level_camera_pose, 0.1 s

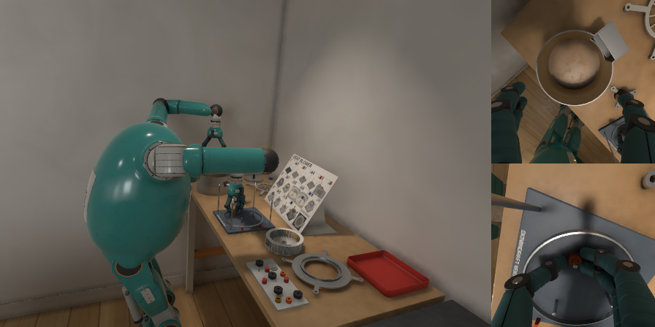R -9 585 1317, 0 100 3, 70 -2 72, 18, tips 0 -18 145, 12 17 146, -12 17 146. L -148 390 1667, 1 100 0, 95 -1 -32, 126, tips 0 75 145, 12 -74 147, -12 -74 147. Base. Camera 615, 2 25 97, 100 -8 0
R498646579500600503570498572018t500500500i500500500m500500500 L463598667501600500595499468126t500500500i500500500m500500500 B500500500

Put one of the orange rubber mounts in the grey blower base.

R498646579500600503570498572027t500493501i500503500m500503500
